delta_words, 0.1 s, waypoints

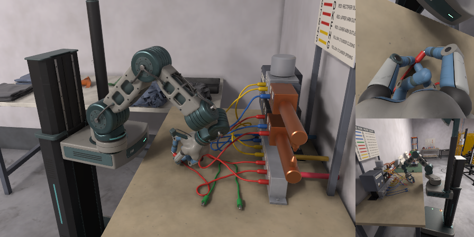R 1 578 1004, -44 77 47, 73 -1 68, 3, tips 0 -12 158, 46 0 157, 0 10 156, 23 0 98. Base. Camera 601, -1 38 93, 100 2 0

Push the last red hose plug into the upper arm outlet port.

R right 0 tipaway 0 close 3t500508496i496500501m500486492r500500501 B500500500
